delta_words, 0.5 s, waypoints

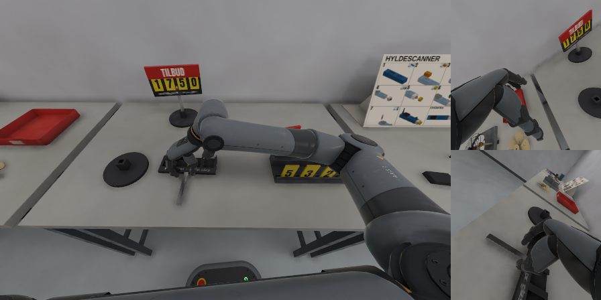R -134 413 277, 0 99 -11, -100 1 4, 34, tips 17 22 124, 26 72 125, 6 72 125, -13 40 66. L -553 87 298, 0 100 0, 8 0 -100, 96, tips 17 13 122, 29 -106 123, 6 -107 125, -18 -107 121. Base. Camera 459, 0 74 67, 100 0 0

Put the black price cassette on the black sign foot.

R left 4 down 1 near 4 tipaway 0t500500500i500500500m500500500r500500500 L right 0
